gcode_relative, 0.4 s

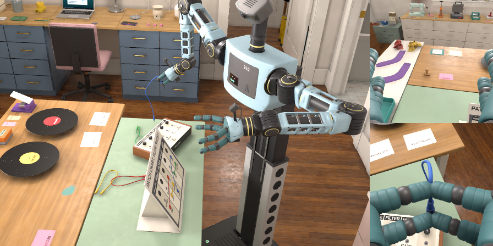R 192 -594 315, 44 -61 -66, -81 -59 0, 0, tips 19 -5 108, 19 5 108, -19 6 107, -19 -4 107. L 545 329 630, 88 -45 -15, -45 -89 0, 112, tips 19 66 131, 19 -66 131, -19 -66 131, -19 66 131. Base. Camera 1171 1223 1374, -45 -71 -54, -85 52 2

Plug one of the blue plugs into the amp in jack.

T1 G91 G1 X-10.6 Y-3.4 Z-38.8 A-4.2 B-3.1 C-2.2 S0.1
